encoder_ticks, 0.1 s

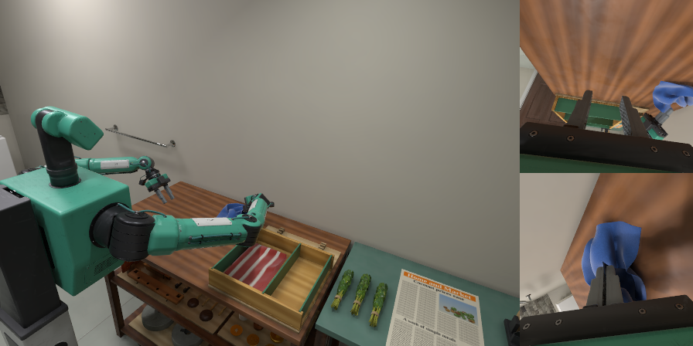R joints 70 25 -81 48 -60 41 -150, 848 -138 53, 41 66 -63, -33 -53 -78, 2. L joints 68 52 -73 106 -76 62 -45, 565 141 158, 0 -65 -76, 100 0 0, 40. Torso joints 656. Base. Camera -354 -872 912, 80 44 -41, 50 -86 5
2842,2331,1121,2593,1365,2511,344,2,2822,2638,1219,3251,1184,2757,1538,40,656,0,0,2048

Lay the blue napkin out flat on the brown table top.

2899,2384,1040,2712,1295,2463,527,1,2822,2638,1219,3251,1183,2757,1538,40,657,0,0,2048
